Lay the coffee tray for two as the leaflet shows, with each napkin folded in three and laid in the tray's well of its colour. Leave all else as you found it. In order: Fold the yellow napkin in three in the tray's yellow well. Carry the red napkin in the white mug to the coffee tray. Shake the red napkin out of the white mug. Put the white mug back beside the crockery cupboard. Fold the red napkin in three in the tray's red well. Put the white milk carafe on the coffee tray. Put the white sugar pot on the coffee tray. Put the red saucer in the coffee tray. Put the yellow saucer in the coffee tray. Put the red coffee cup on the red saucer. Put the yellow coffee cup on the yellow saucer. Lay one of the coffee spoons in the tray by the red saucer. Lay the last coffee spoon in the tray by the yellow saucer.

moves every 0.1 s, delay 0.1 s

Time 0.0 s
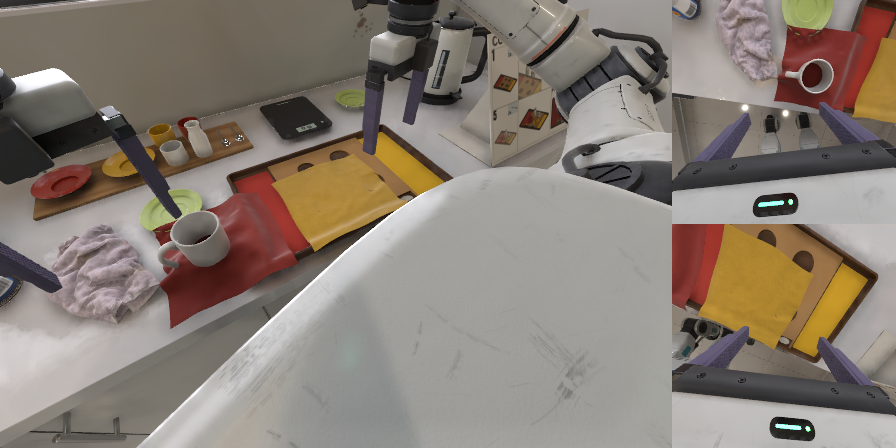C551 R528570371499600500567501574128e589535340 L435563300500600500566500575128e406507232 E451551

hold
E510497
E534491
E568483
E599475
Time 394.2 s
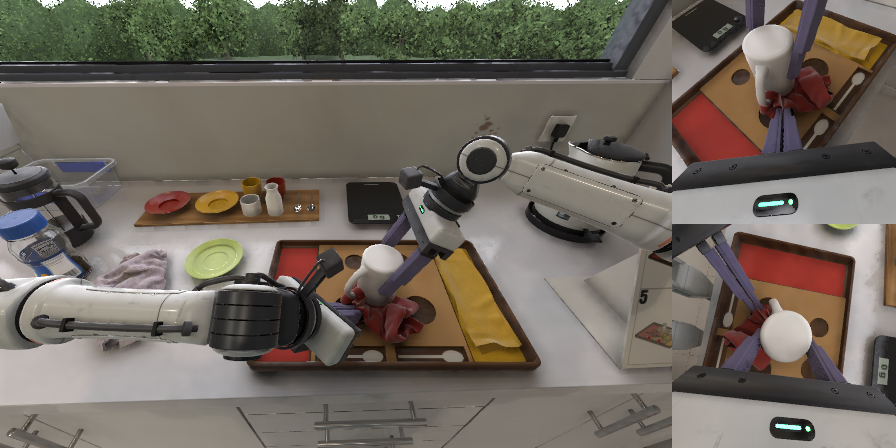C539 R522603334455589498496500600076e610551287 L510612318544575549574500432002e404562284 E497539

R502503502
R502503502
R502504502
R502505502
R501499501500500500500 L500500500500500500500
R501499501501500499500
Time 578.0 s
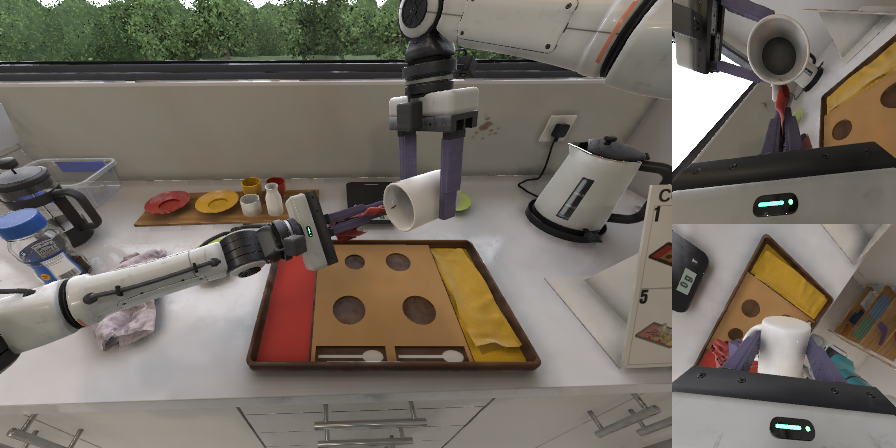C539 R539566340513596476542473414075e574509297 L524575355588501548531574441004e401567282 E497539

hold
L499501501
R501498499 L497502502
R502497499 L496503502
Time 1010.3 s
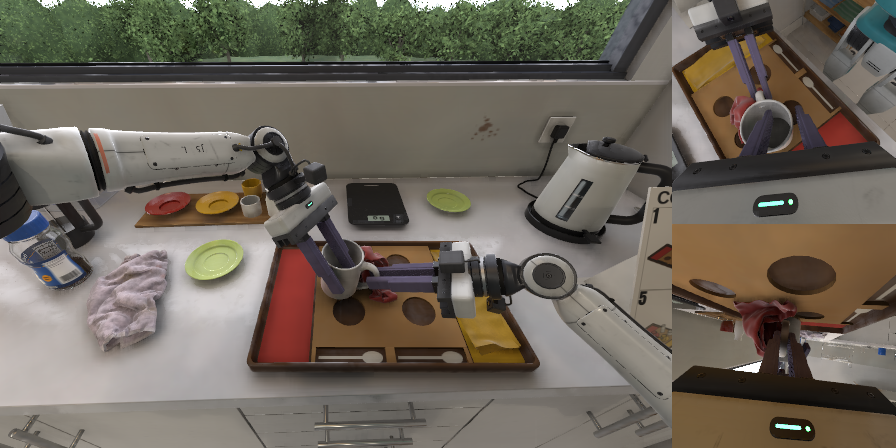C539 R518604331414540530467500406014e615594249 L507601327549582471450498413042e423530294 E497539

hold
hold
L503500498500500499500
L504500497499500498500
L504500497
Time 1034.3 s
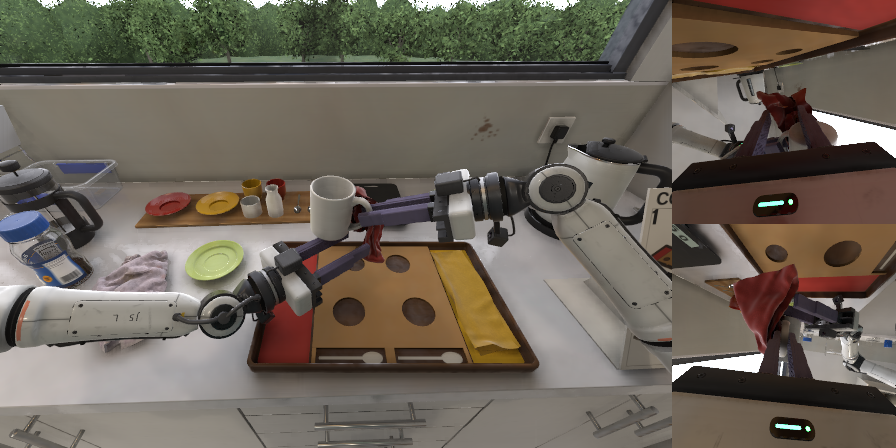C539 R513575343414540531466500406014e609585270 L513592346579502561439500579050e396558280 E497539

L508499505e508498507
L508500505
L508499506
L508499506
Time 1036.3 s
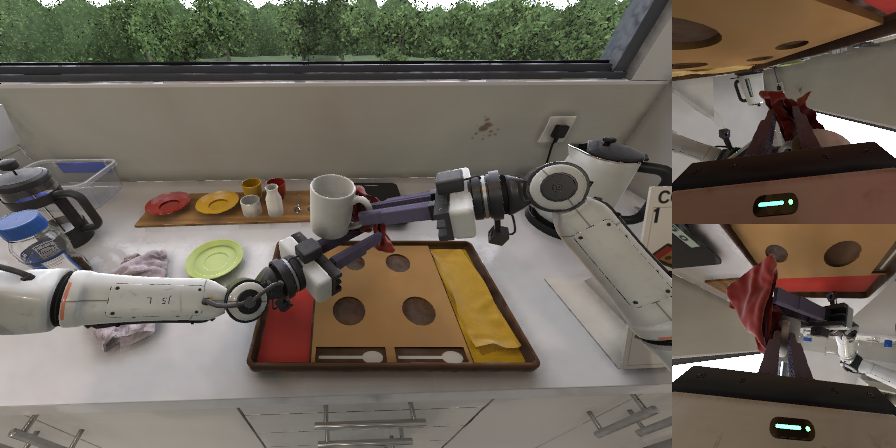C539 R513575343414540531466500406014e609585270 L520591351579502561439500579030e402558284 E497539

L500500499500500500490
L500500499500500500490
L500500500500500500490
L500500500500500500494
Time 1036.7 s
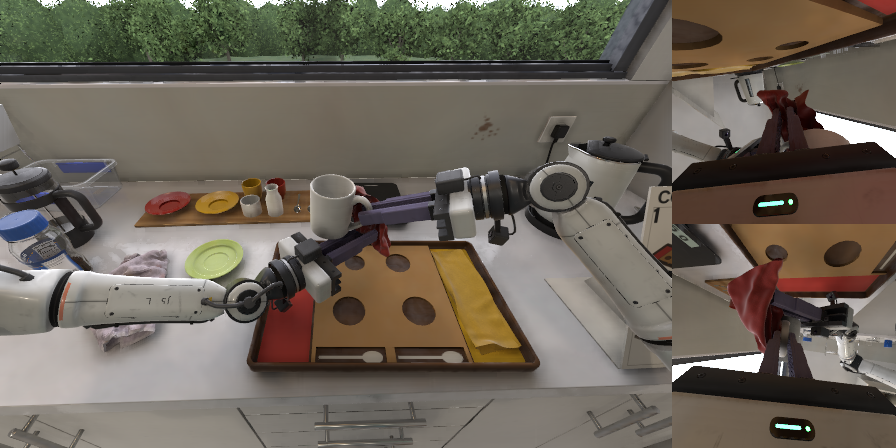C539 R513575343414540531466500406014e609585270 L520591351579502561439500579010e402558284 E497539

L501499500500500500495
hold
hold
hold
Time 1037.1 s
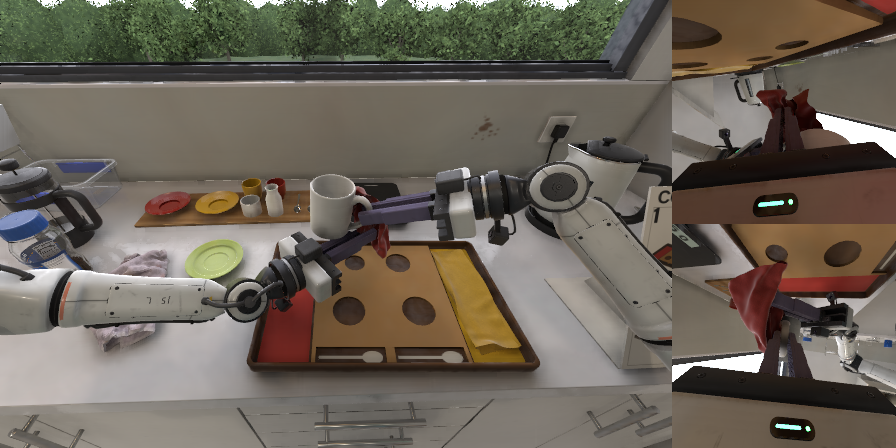C539 R513575343414540531466500406014e609585270 L520591351579502561439500579005e403558284 E497539

L500500500500500500490
hold
hold
hold
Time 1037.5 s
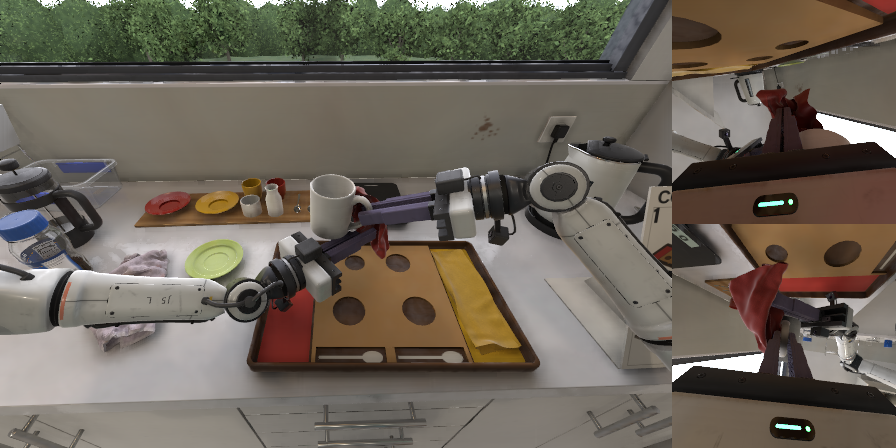C539 R513575343414540531466500406014e609585270 L520591351579502561439500579002e402558284 E497539

hold
hold
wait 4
L499500499
L496501499
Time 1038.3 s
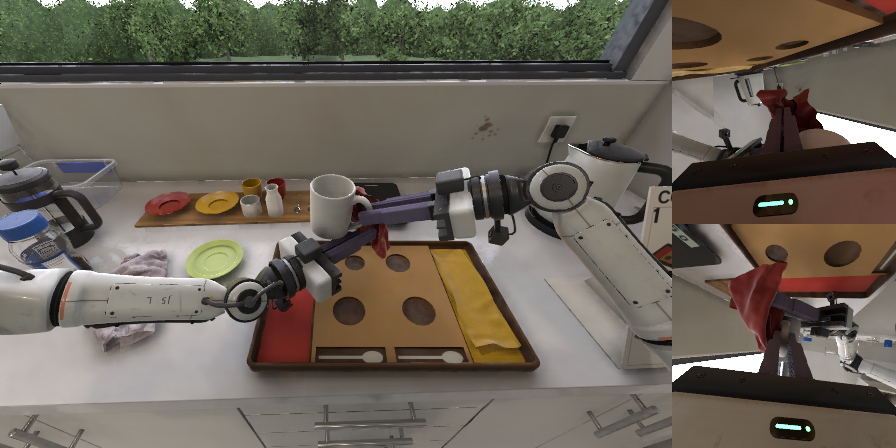C539 R513575343414540531466500406014e609585270 L520591351579502561439500579002e402558284 E497539

L493502500
L492502500
L492502500
L493501500
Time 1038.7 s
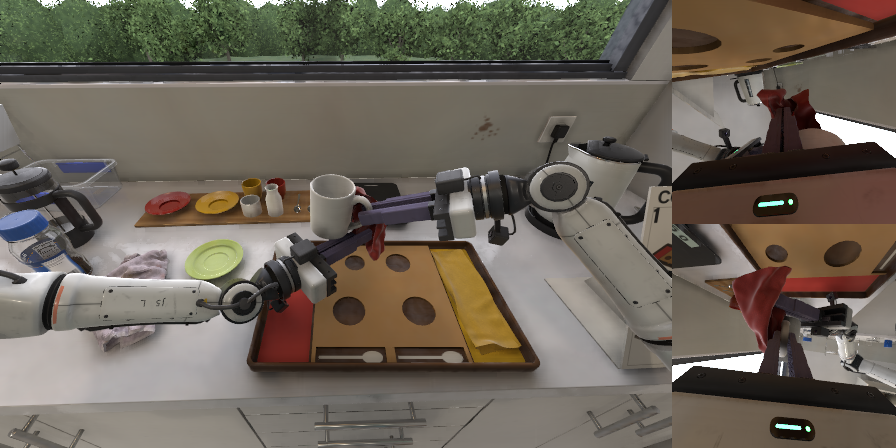C539 R513575343414540531466500406014e609585270 L517591351579502561439500579002e400559283 E497539

L493501501
hold
L498500500
hold
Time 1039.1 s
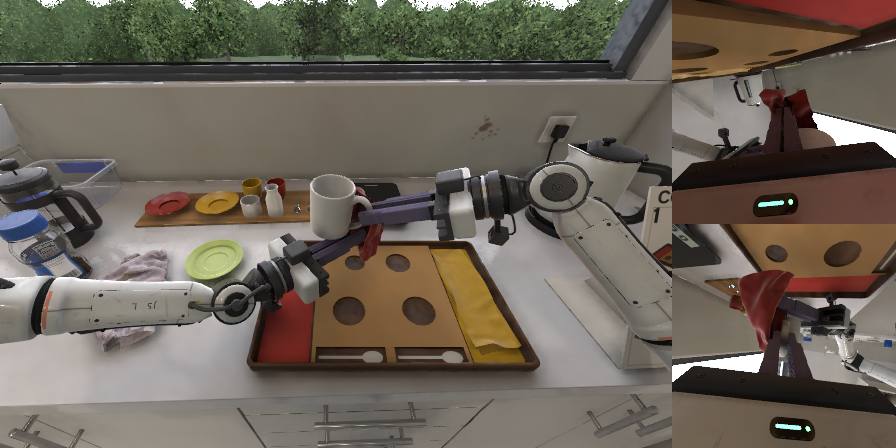C539 R513575343414540531466500406014e609585270 L515592352579502561439500579002e399559282 E497539

hold
hold
hold
L500501500
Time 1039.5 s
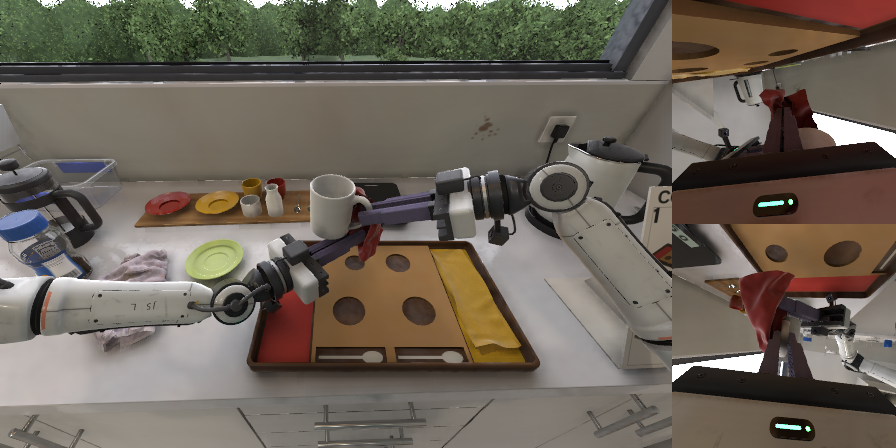C539 R513575343414540531466500406014e609585270 L515592352579502561439500579002e399559282 E497539

L500502501
L500503501
L499503500
L499503500
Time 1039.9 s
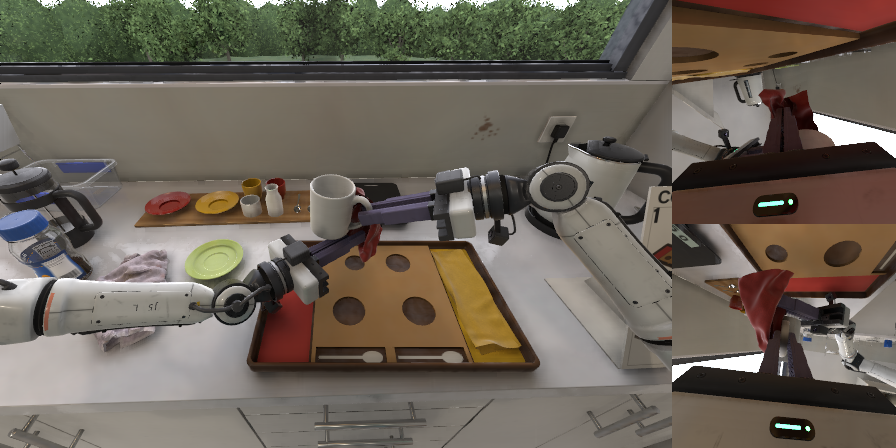C539 R513575343414541531466500406014e609585270 L515593352579502561439500579002e399560282 E497539

hold
L500501500
hold
hold
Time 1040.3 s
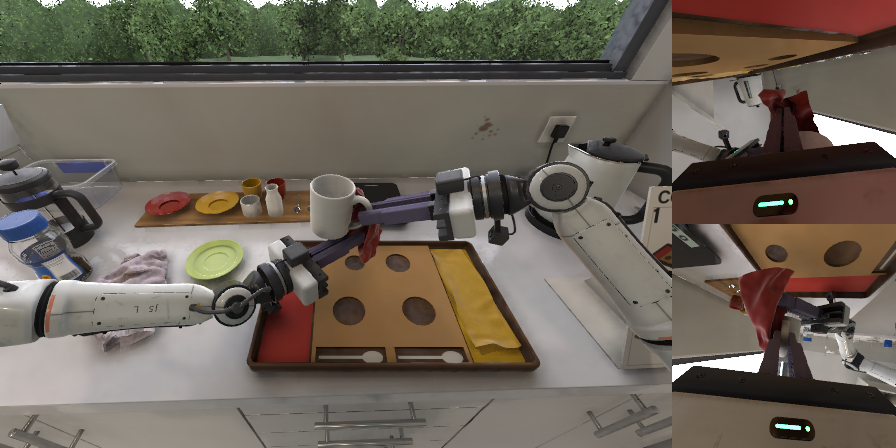C539 R513575343414541531466500406014e609585270 L514594352579502561439500579002e399560281 E497539

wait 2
L500501500
L500502500
L499503500
L499503501e501498501
L499503501
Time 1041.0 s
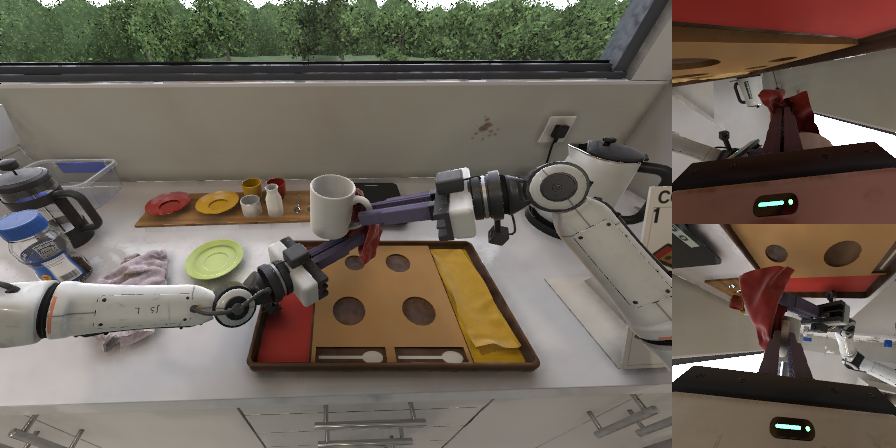C539 R513575343414541531466500406014e609585270 L514595352579502561439500579002e399560282 E497539

L500502500
hold
hold
hold
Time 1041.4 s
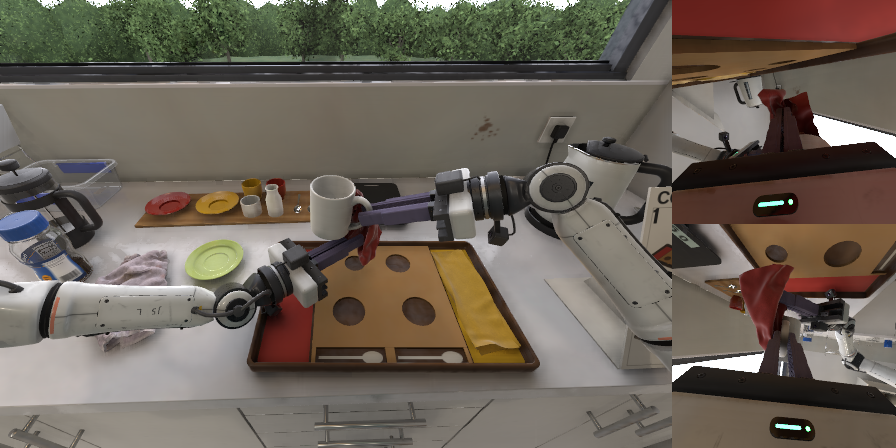C539 R513575343414541531466500406014e609585270 L514595352579502561439500579002e399560282 E497539

hold
L500501500
L499503500
L499503500
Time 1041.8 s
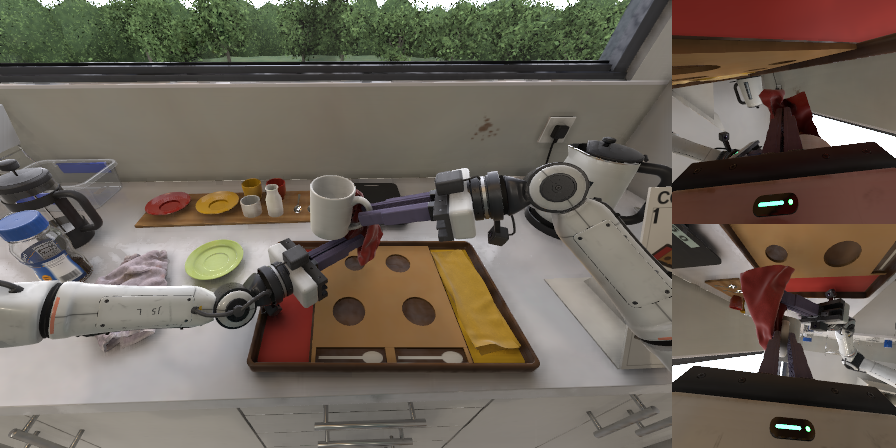C539 R513575343414541531466500406014e609585270 L514596352579502561439500579002e399561282 E497539

L499503500
hold
L500502500
L500502500
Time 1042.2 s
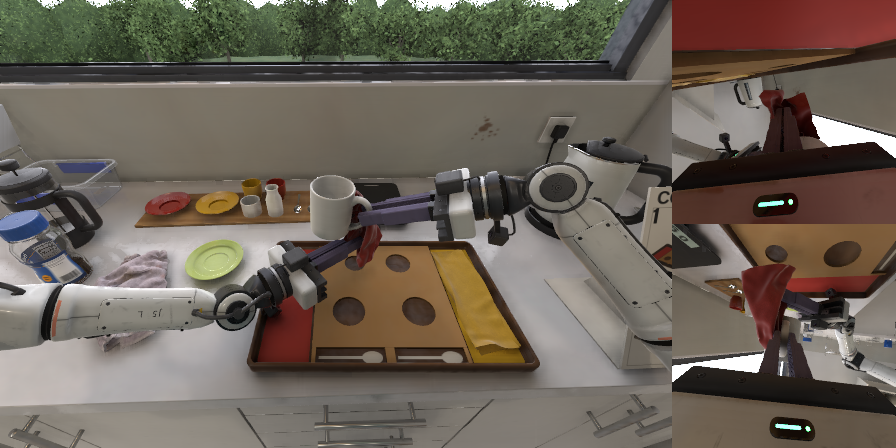C539 R513575343414541531466500406014e609585270 L514597352579502561439500579002e399561282 E497539

hold
hold
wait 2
L499501500
L499503501
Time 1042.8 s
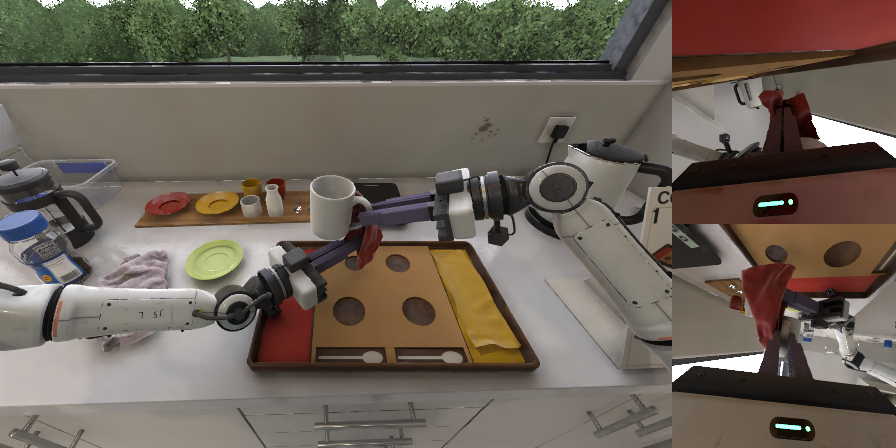C539 R513575343414541531466500406014e609585270 L514597352579502561439500579002e399562281 E497539

hold
L500503500
L500503500
L500503500
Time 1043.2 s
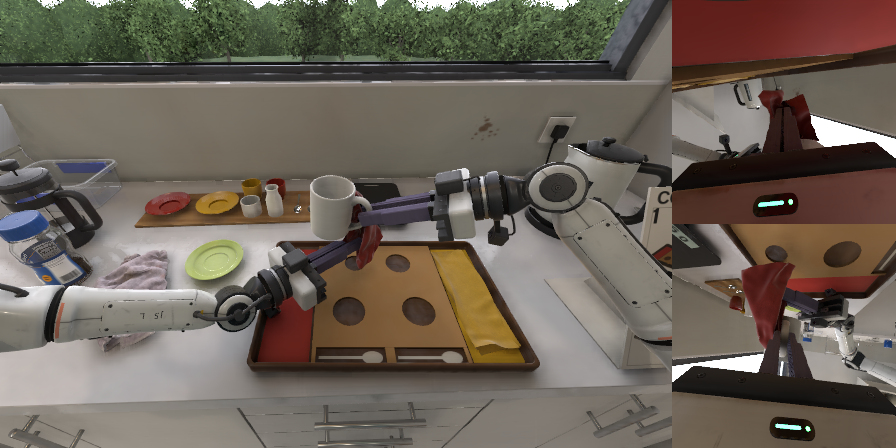C539 R513575343414541531466500406014e609585270 L514598353579501561439500579002e400562281 E497539

hold
hold
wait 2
L499503500
L499504500
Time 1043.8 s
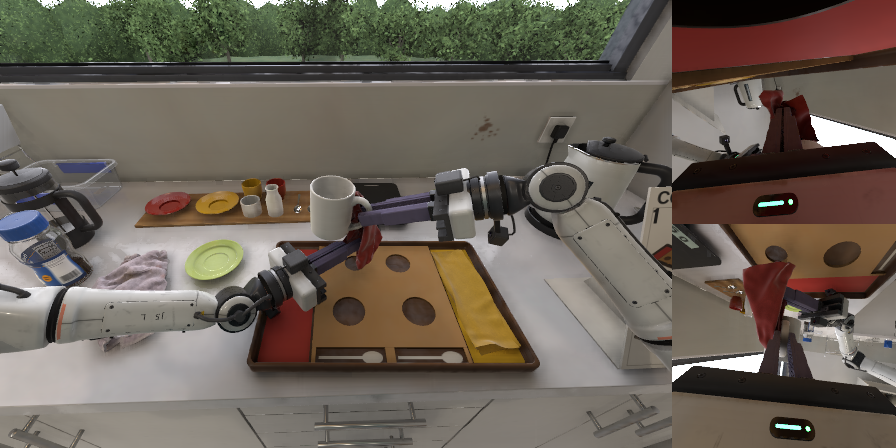C539 R513575343414541531466500406014e609585270 L514599353579501561439500579002e400563281 E497539

L499504500
L499504500
L499504500
R500497500501500502500 L500505500
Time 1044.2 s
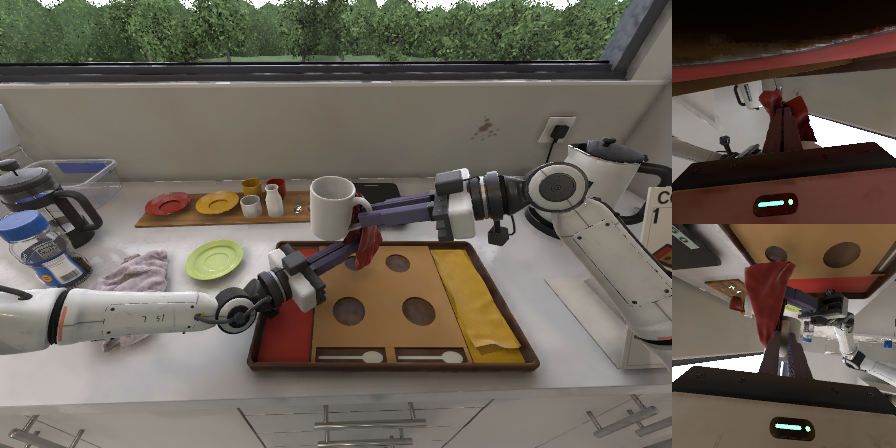C539 R513575343414541530466499406014e609585270 L513600353579501561439500579002e400563281 E497539

L500504500
hold
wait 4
L499505500
L499506500
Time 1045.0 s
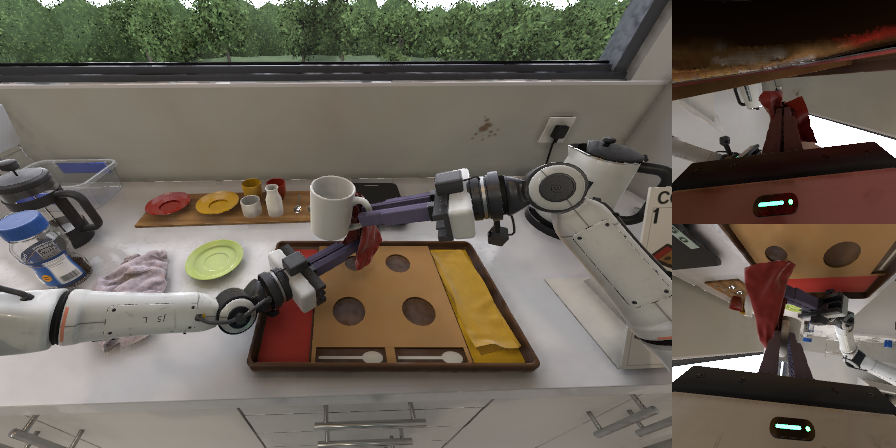C539 R513575343414541530466499406014e609585270 L513600353579501561439500579002e400564281 E497539

L499506500
L499507500
L499507500
L499508500
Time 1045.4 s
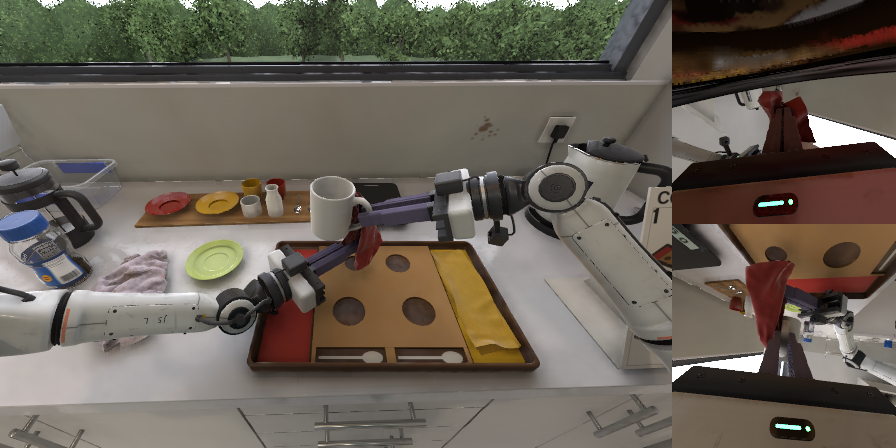C539 R513576343414541530466499406014e609585270 L513601353579500561439500579002e400564281 E497539

hold
hold
hold
hold
L499507499
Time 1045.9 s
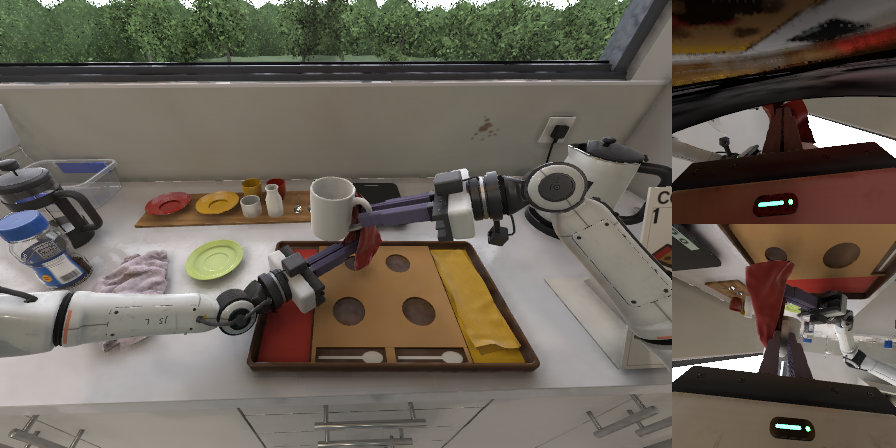C539 R513576344414542530466499406014e609585270 L513601353579500561439500579002e400564281 E497539

L498508499
L498509500
L498510500
L499510500
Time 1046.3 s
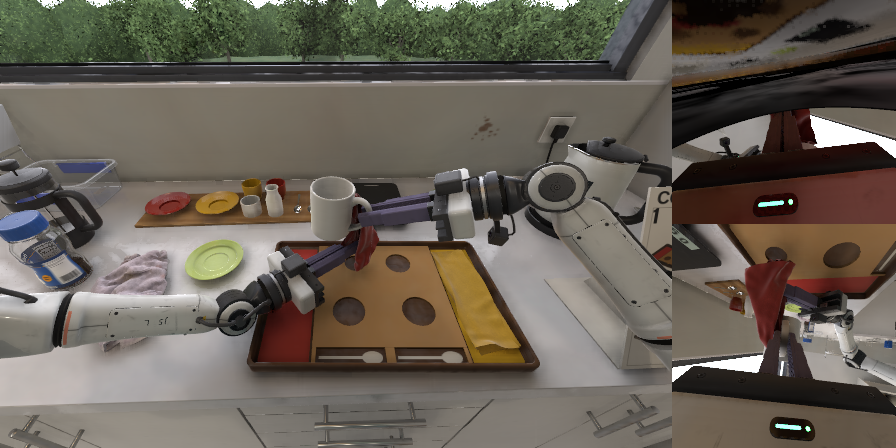C539 R513576344414542530466499406014e609585270 L513601354579500561439500579002e400565281 E497539

L499510500
hold
hold
hold
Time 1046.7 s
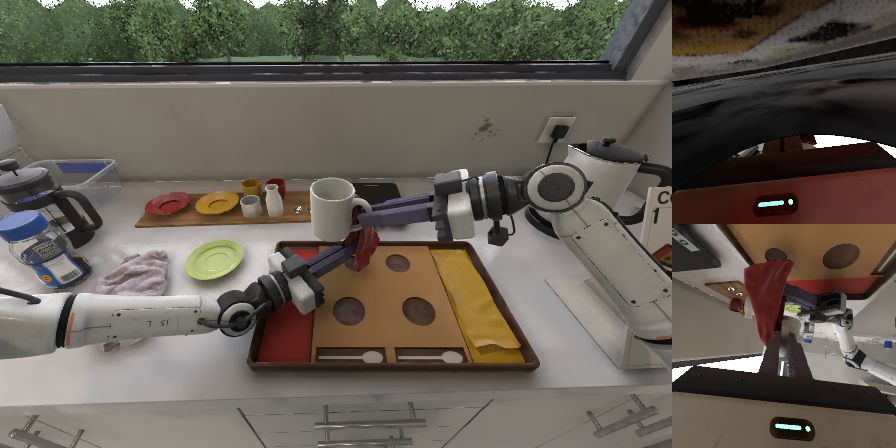C539 R513576344414542530466499406014e609584270 L513602354579499561439500579002e401565281 E497539

hold
L498509500
L498510500
L498512500
L497512500
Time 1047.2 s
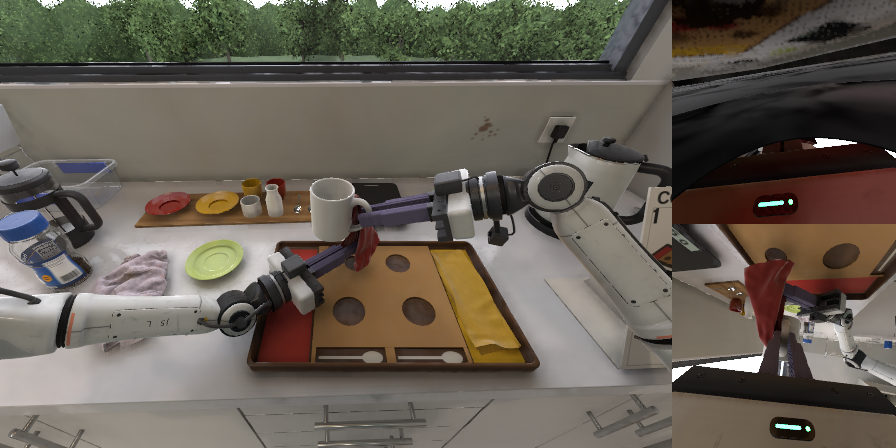C539 R513576343414542530466499406014e609584271 L512602354579499561439500579002e401565281 E497539

L497512500
L497513500
hold
hold
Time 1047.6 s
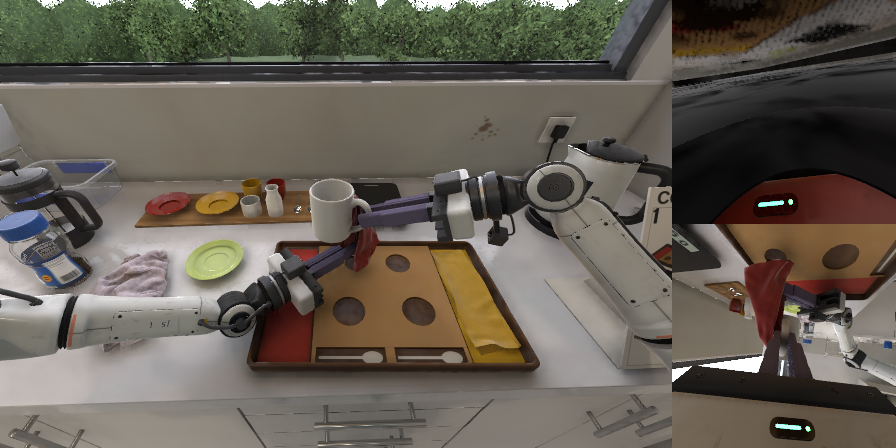C539 R513576343414542530467499406012e609584271 L512603354579499561439500579002e401566281 E497539

hold
hold
hold
L498511500
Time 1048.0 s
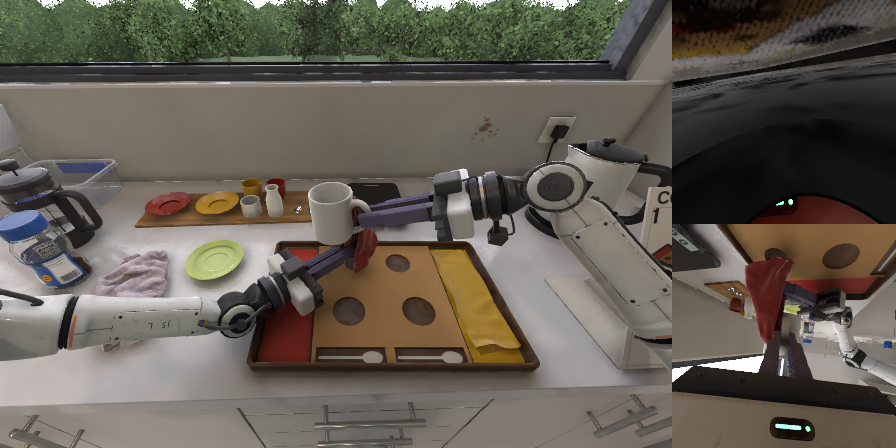C539 R513576343414542530466499406014e609584271 L512603354579499561439500579002e401566281 E497539

L497512500
L497513500
L497513500
L497512500
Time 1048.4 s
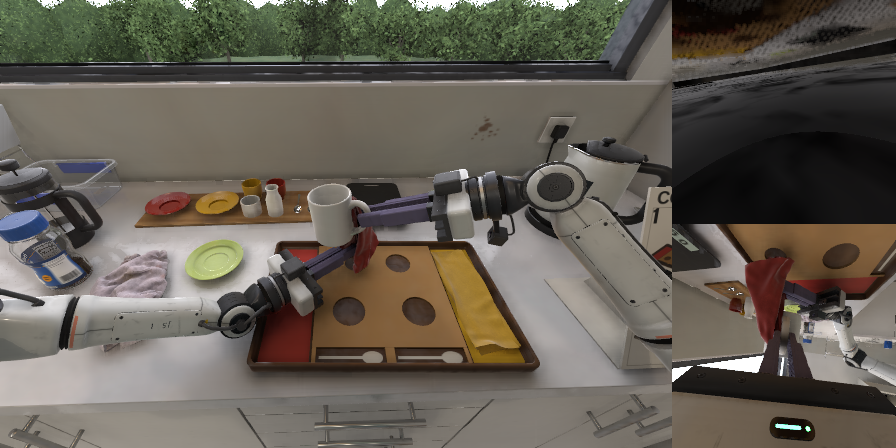C539 R513576343414542530466499406013e609585271 L512604354579499561439500579002e401566281 E497539

L497513500
hold
hold
hold
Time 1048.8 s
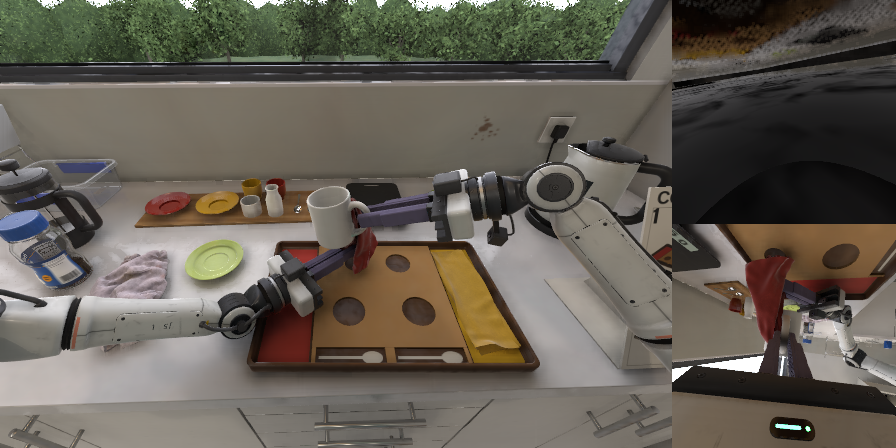C539 R513576343414542530466499406014e609585271 L512605354579499561439500579002e402566281 E497539

hold
hold
L497513500
L496514500
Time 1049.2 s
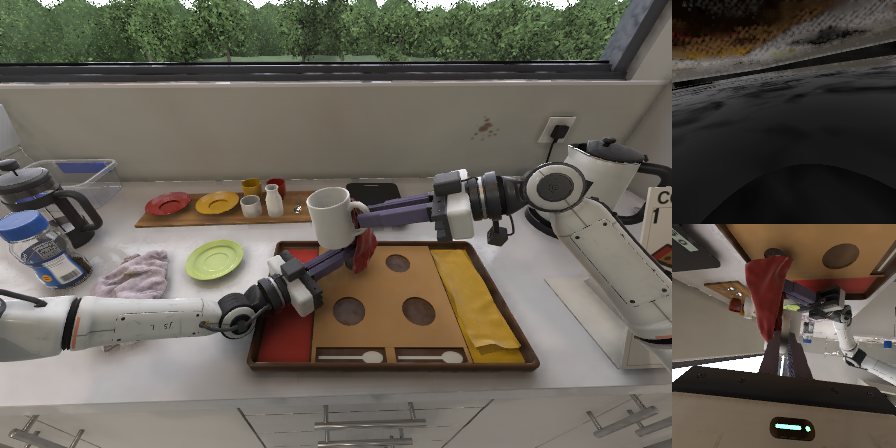C539 R513576343414542530466499406014e609585271 L512605354579499561439500579002e402566281 E497539

L496514500
L496516501
L495518501
L495519501
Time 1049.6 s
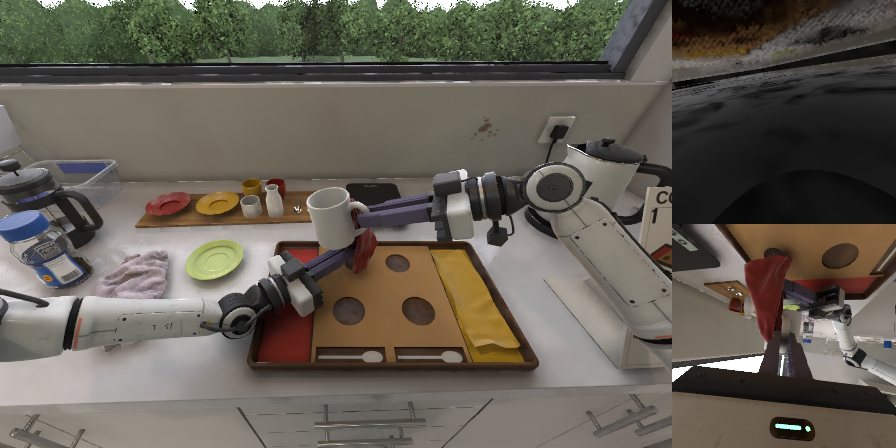C539 R512573343415542531465499406014e608582270 L511602354580498560440499580002e401564283 E497539

hold
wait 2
L494522502
L494523502
L493524502
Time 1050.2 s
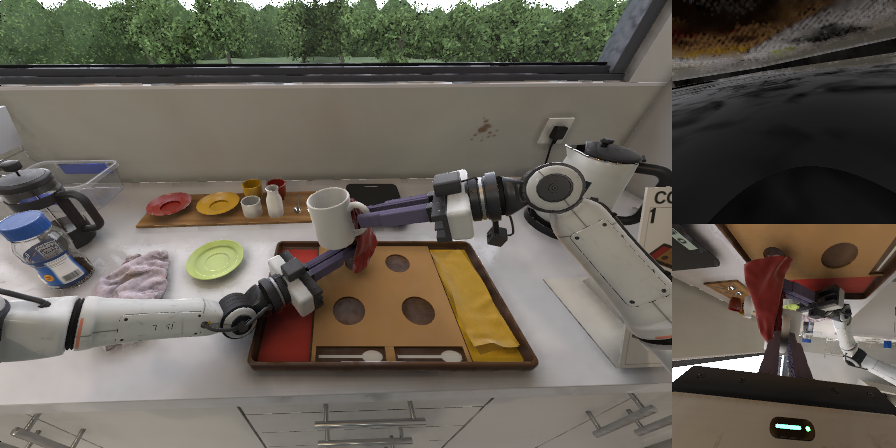C539 R513573343415542531465499406014e608582270 L512602355580497560440499580002e401565283 E497539

L493526503
L492528503
L492529504
hold
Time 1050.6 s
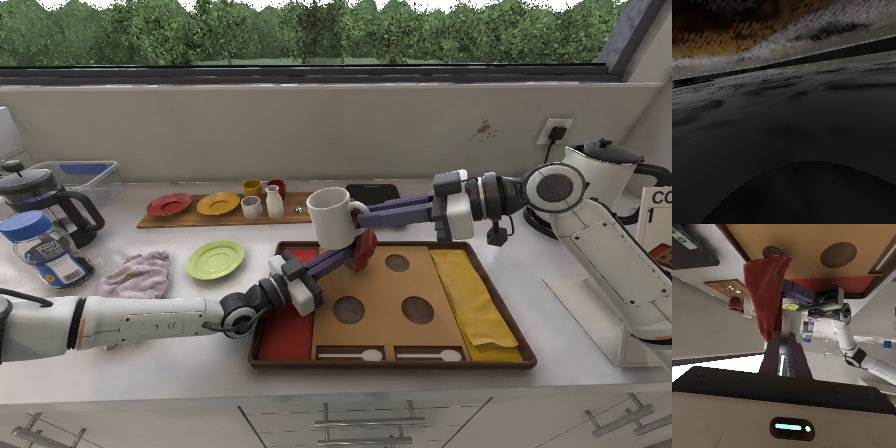C539 R513573344415542531465500406014e608582271 L512601355580496559440499580002e401565284 E497539

hold
R500503505500500501500 L499505504499500500500
hold
hold
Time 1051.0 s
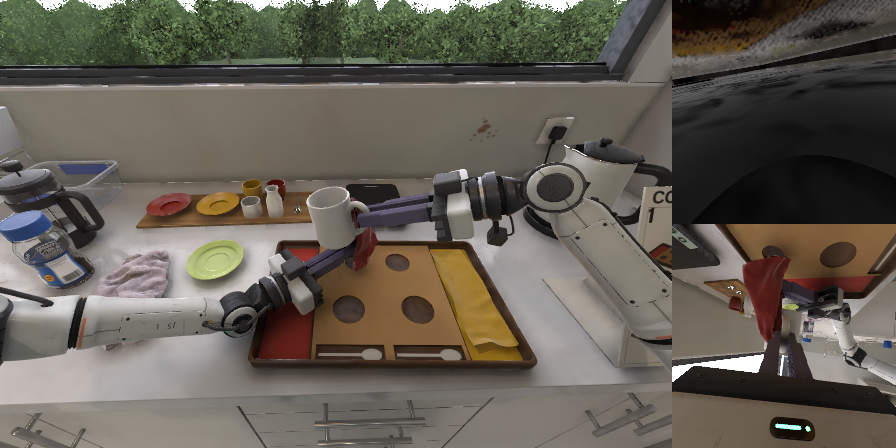C539 R510580346414542530467499406014e607589274 L510607357579495561439499579002e400571283 E497539

R501501500
hold
hold
hold
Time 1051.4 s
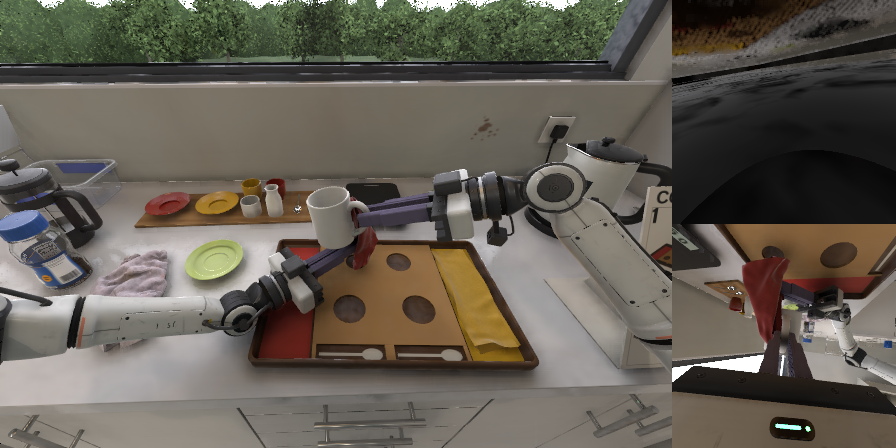C539 R512573343415541531465499406014e608582269 L512600355580495559440499580002e401564283 E497539

hold
hold
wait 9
R500497500 L499505499
R500490500e500490501 L499498499e500492500
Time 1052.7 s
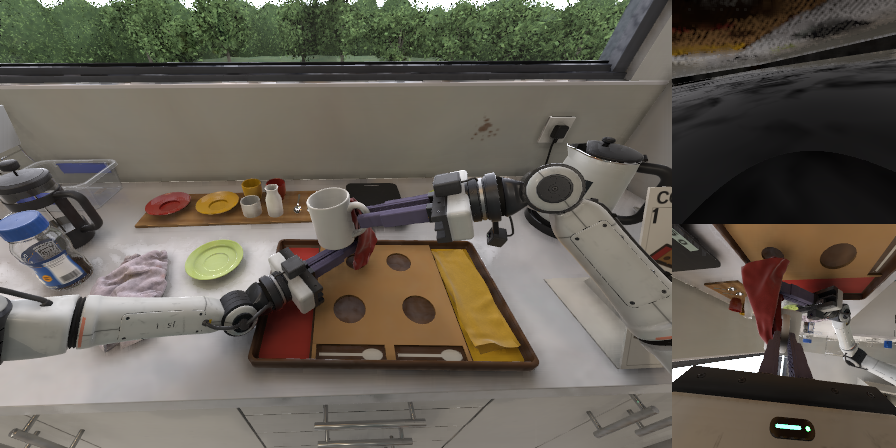C539 R513574343415542531465499406014e608582269 L512600355580495559440499580002e401564283 E497539

R500481500e500482501 L499488499e500483500
R500473500e499478502 L499479500e499478500
R500475500e499479501 L499481499e499479499
R500476500e499479500 L499482500e499479499
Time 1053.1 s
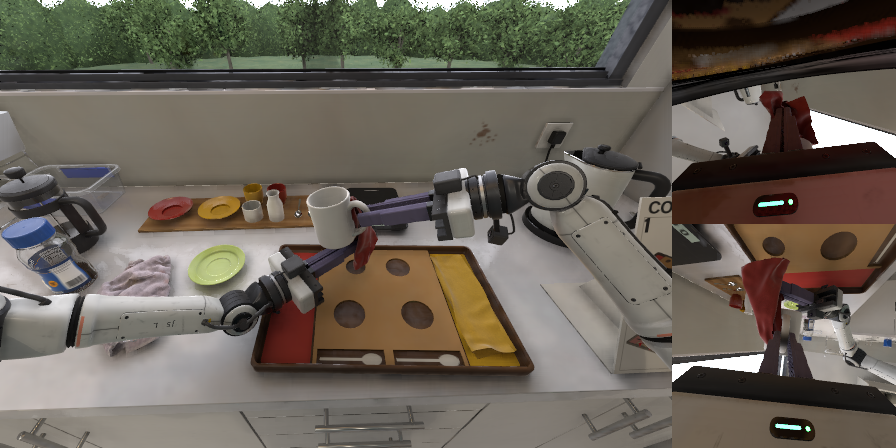C538 R510567346414542529468499405014e607575275 L509594357579496562438499579002e400557282 E497539

R500479499e500481499 L499485500e501481500
R501485499e500484497 L499491499e502484500
Re499493497
hold
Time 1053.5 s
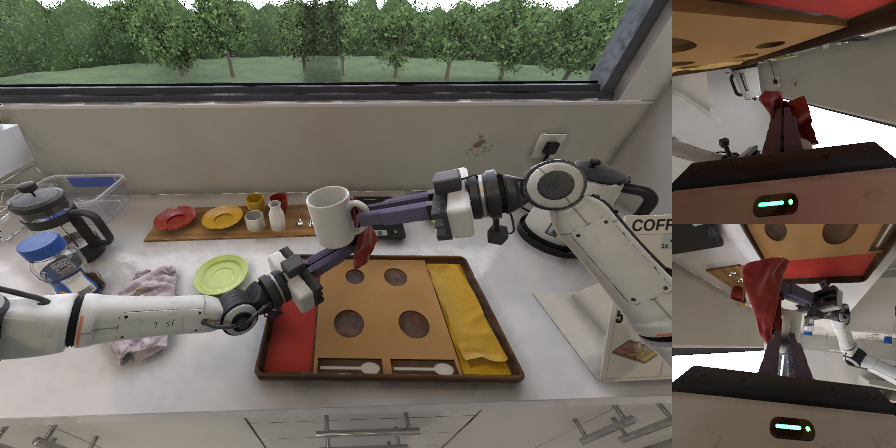C540 R511573342415542531465499406014e607581268 L510600354580496559441499580002e400563282 E497539

R500499500
hold
hold
hold
L499504500
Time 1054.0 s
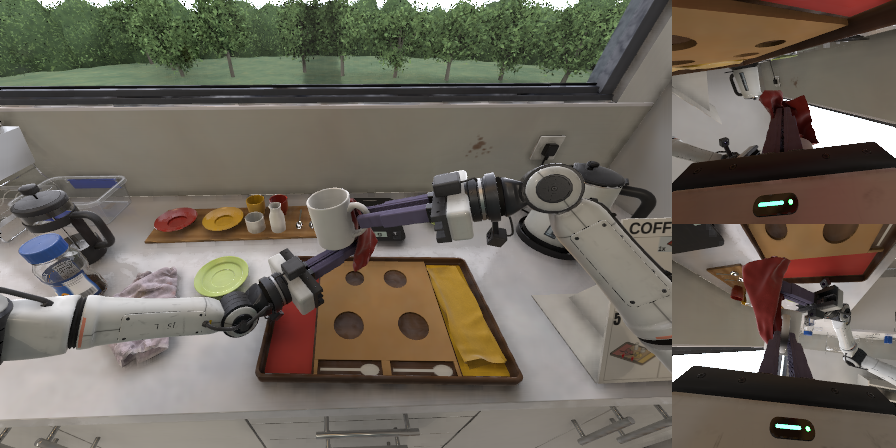C539 R514575340414542530466499406014e610583267 L513602352580496560440499580002e403566279 E497539

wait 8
R500496499
R501495499
R501494499
R501493498
R500493498
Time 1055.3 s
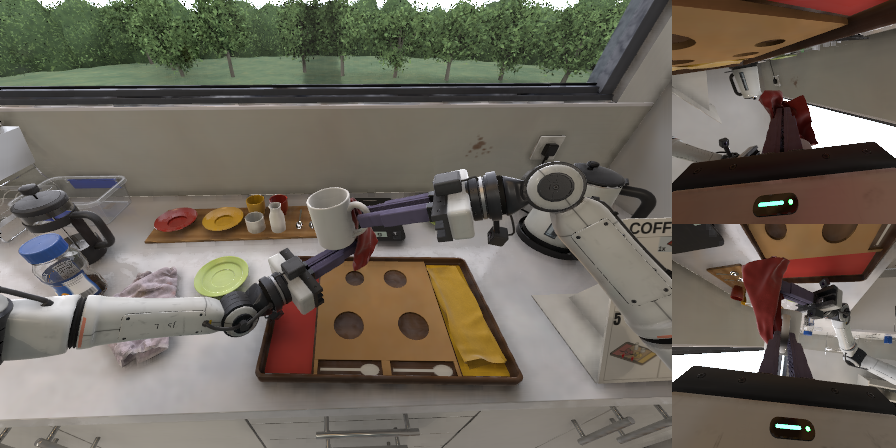C539 R514574340414542530466499406014e610583268 L513602352580495560440499580002e403566279 E497539

R500492499
R500493499
hold
hold
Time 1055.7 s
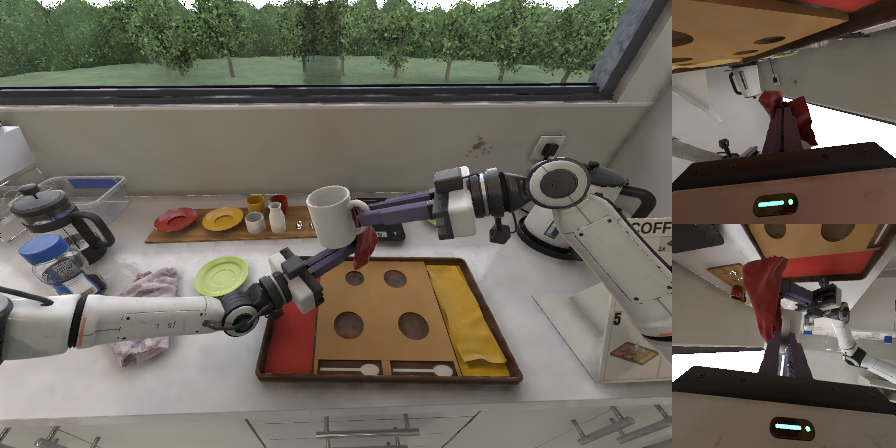C539 R514573340415543530466499406014e610582268 L513601352580494560440499580002e403565279 E497539

hold
R501494499
R501493499
R500492498
R500491498
